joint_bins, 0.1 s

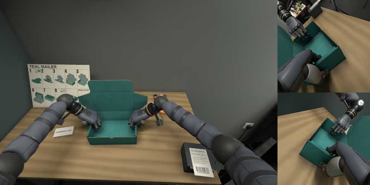R joints 53 13 -62 61 88 -63 -63, 561 26 901, -1 10 -99, -5 99 10, 3, tips 16 41 121, 22 59 124, 4 59 123, -12 61 120, -28 61 109. L joints 42 36 -35 65 82 -86 -84, 552 277 894, 1 5 -100, 6 100 5, 3, tips 17 -41 122, 22 -60 125, 4 -59 124, -12 -57 121, -28 -57 109. Torso joints 800. Base. Camera 135 2 1522, 77 2 -64, 3 -100 0

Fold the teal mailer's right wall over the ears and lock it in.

128 128 128 128 128 128 128 1 128 128 128 128 128 128 128 128 128 129 125 128 128 128 128 128 128 128 128 128 128 128 0 128 128 128 128 128 128 128 128 128 128 128 128 128 128 128 128 128 128 128
